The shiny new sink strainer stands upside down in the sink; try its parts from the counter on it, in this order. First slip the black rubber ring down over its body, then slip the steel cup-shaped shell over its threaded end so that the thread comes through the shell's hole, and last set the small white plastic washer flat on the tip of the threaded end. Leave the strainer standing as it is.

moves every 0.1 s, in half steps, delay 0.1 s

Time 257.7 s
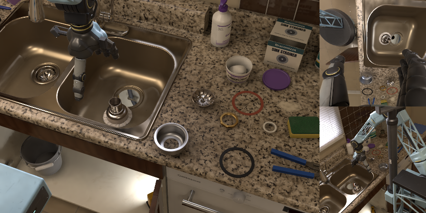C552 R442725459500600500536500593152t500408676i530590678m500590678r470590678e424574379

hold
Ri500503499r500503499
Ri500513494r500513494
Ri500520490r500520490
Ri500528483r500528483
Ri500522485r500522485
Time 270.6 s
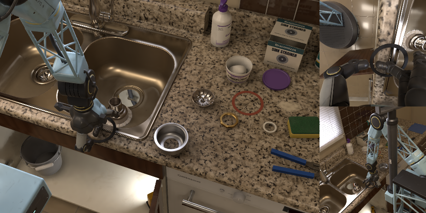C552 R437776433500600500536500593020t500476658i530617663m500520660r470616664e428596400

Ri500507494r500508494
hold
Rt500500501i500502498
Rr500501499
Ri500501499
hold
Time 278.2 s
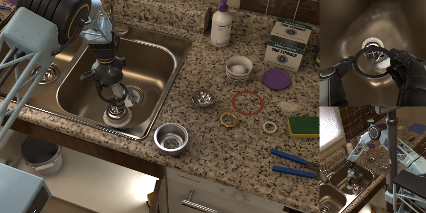C552 R448789487500600499451500587099t500439676i530555678m500561678r470555678e444633413

R498530499
R500514500
R501508498
R499504497
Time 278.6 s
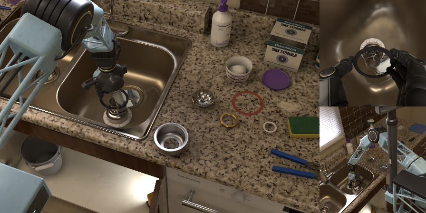C552 R448795487500600500451500587099t500439676i530555678m500561678r470555678e444637415

R498502499
hold
hold
R507516500
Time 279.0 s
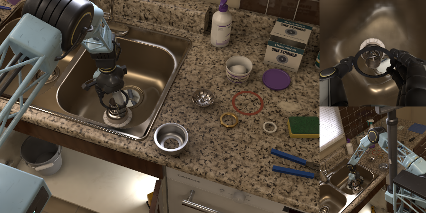C552 R448796487500600500451500587099t500439676i530555678m500561678r470555678e444637415

R512534503
R512546503
R508546503
R503548499
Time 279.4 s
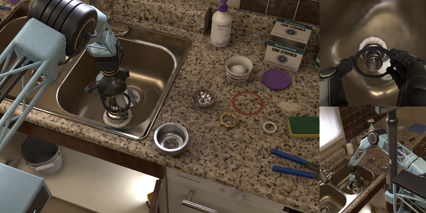C552 R450803488500600500451500587099t500439676i530555678m500561678r470555678e445645416

R500548500
R500540500
R500528500
R500514500
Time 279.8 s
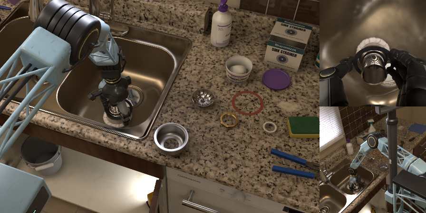C552 R450812488500600500451500587099t500439676i530555678m500561678r470555678e445652418

hold
hold
hold
hold
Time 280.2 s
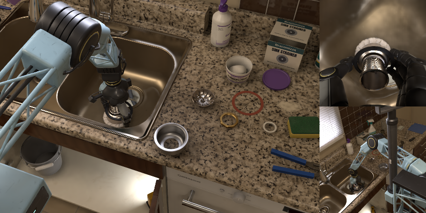C552 R450813488500600500451500587099t500439676i530555678m500561678r470555678e445652418

hold
Rt500497500i500507500r500507500
Rt500494500i500510500m500504500r500510500
Rt500491500i500513500m500507500r500513500
Rt500489500i500512500m500510500r500511500
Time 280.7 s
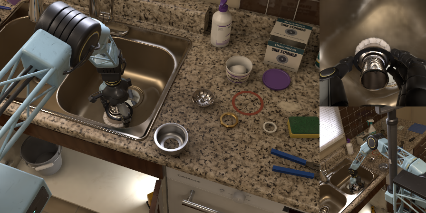C552 R450813488500600500451500587104t500436676i530562678m500563678r470562678e445652418

hold
Rr500504500
Rt500498500
hold
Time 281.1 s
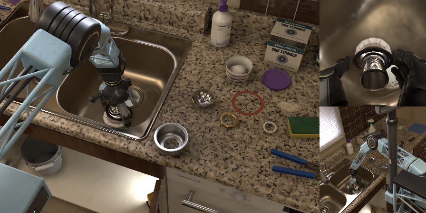C552 R450813488500600500451500587121t500427676i530571678m500571678r470571678e445652418

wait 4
Rt500504500i500497500m500498500r500498500
Rt500508500i500494500m500494500r500494500
Rt500511500i500491500m500491500r500491500
Rt500507500i500497500m500497500r500497500
Rt500499500m500501500
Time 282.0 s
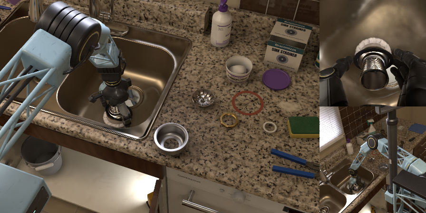C552 R450813488500600500451500587107t500434676i530565678m500565678r470564678e445652418

Rt500494500i500499500m500499500r500499500
Rt500498500i500496500m500496500r500496500
Rt500504500
Ri500495500m500496500r500496500
Rt500505500m500496500r500497500
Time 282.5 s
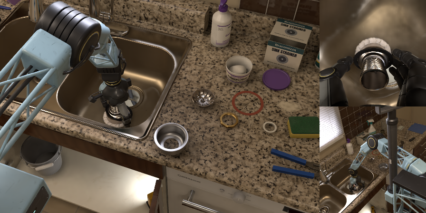C552 R450813488500600500451500587105t500434676i530562678m500563678r470562678e445652418

hold
Rt500500499m500501500
Rt500501500m500499500
Ri500499500
Rt500503500i500498500m500497500r500498500
Rm500497500
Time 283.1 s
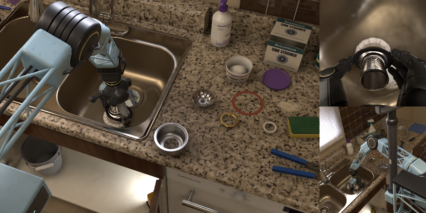C552 R450813488500600500451500587102t500436676i530559678m500562678r470559678e445652418

Ri500498500
R497496498502500497500t500503500i500498500m500496500r500498500
R493492496505500489500
R490490494508500484500
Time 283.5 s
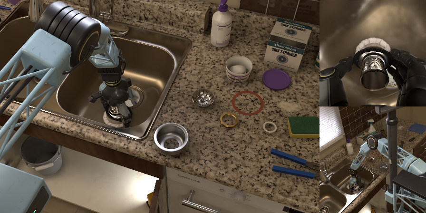C552 R450813488501600501451500587101t500437676i530557678m500561678r470557678e442650419

R490492494510500480500t500503500i500499500m500496500r500499500
R494496494512498481500
R493496496510498480500t500502500m500497500
R495496497509500482500
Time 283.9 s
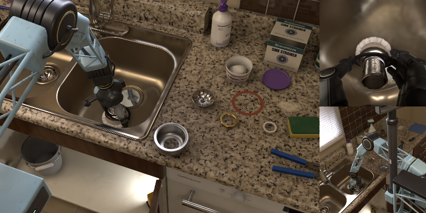C552 R449812487514599508451500587100t500437676i530556678m500561678r470557678e426643425

R494496499507500485500t500501500
R498498499505500492500
Rr500501500
Rt500501500
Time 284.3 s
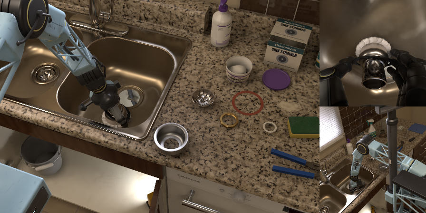C552 R448812487522597513451500587100t500437676i530556678m500561678r470557678e415642428

hold
Rm500498500
R500494500
R500484500
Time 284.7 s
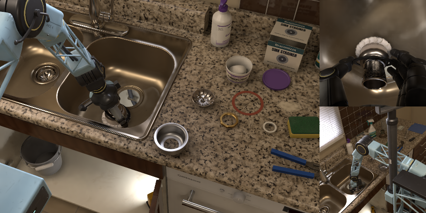C552 R448812487522597513451500587100t500437676i530556678m500561678r470557678e415642428

R500478500
R500476500
R499480497
R498486499
